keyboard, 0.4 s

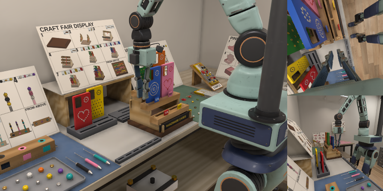R -5 391 1102, 2 100 2, 73 0 -68, 18. Base. Camera 575, 0 34 94, 100 0 0

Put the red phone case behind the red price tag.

> a94 r15 w4
